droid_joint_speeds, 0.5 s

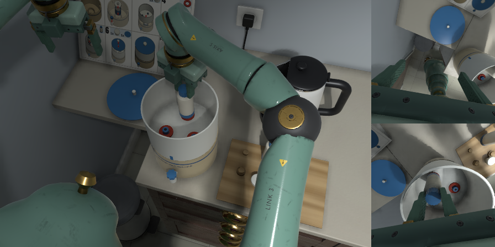R joints 116 14 -102 70 -105 110 -131, 540 -72 249, 0 0 -100, -50 -87 0, 29. L joints 122 23 -96 59 159 -135 88, 560 190 353, 0 0 -100, 0 -100 0, 110. Torso joints 361. Camera 60 -184 919, 49 12 -86, 14 -99 -6

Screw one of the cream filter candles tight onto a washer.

[-0.01, 0.00, 0.00, 0.01, 0.00, -0.01, 0.01, 1.00, 0.00, 0.00, 0.00, 0.00, 0.00, 0.00, 0.00, 0.00, 0.000]
